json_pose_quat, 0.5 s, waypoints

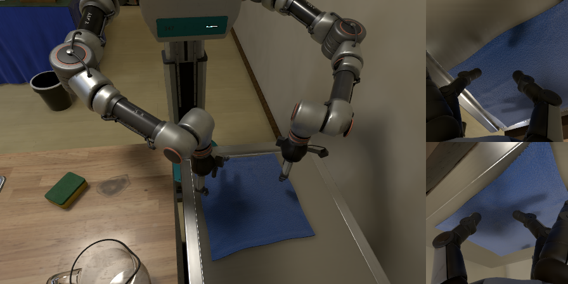R 635 -41 925, 10 17 -98, -82 58 2, 50, tips 0 -35 145, 23 101 131, 0 33 146, -23 101 131. L 637 212 926, 3 -1 -100, 82 -58 3, 50, tips 0 35 145, 23 -103 129, 0 -33 146, -23 -103 129. Base. Camera 1025 -161 1578, -63 19 -75, 23 97 6
{"right": {"position": [0.635, -0.041, 0.925], "rotation": [0.083, -0.457, 0.884, 0.054], "gripper": 0.050, "thumb": [0.000, -0.035, 0.145], "index": [0.023, 0.101, 0.131], "middle": [0.000, 0.033, 0.146], "ring": [-0.023, 0.101, 0.131]}, "left": {"position": [0.637, 0.212, 0.926], "rotation": [0.010, 0.888, 0.460, 0.011], "gripper": 0.050, "thumb": [0.000, 0.035, 0.145], "index": [0.023, -0.103, 0.129], "middle": [0.000, -0.033, 0.146], "ring": [-0.023, -0.103, 0.129]}, "base": [0.000, 0.000, 0.000]}

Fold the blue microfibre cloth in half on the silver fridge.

{"right": {"position": [0.681, -0.054, 0.926], "rotation": [0.060, -0.703, 0.705, 0.077], "thumb": [0.000, -0.034, 0.145], "index": [0.023, 0.103, 0.129], "ring": [-0.023, 0.103, 0.129]}, "left": {"position": [0.681, 0.225, 0.927], "rotation": [0.025, 0.708, 0.704, -0.044]}}
